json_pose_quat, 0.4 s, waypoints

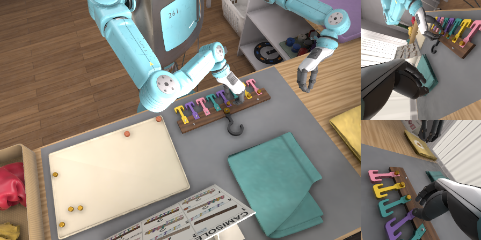R 423 -43 50, 0 0 -100, 100 1 0, 19, tips 15 30 124, 24 64 125, 6 64 125. L 634 96 147, 44 -26 -86, 34 93 -11, 10, tips 15 -34 124, 21 -59 125, 4 -59 125. Base. Camera 651 -587 880, -34 35 -87, 77 63 -5
{"right": {"position": [0.423, -0.043, 0.050], "rotation": [0.001, 0.705, 0.709, 0.001], "gripper": 0.019, "thumb": [0.015, 0.030, 0.124], "index": [0.024, 0.064, 0.125], "middle": [0.006, 0.064, 0.125]}, "left": {"position": [0.634, 0.096, 0.147], "rotation": [0.246, 0.154, 0.952, -0.095], "gripper": 0.010, "thumb": [0.015, -0.034, 0.124], "index": [0.021, -0.059, 0.125], "middle": [0.004, -0.059, 0.125]}, "base": [0.000, 0.000, 0.000]}

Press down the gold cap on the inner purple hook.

{"right": {"position": [0.417, -0.054, 0.036], "rotation": [0.002, 0.665, 0.747, 0.001], "thumb": [0.015, 0.029, 0.124], "index": [0.024, 0.063, 0.125]}}
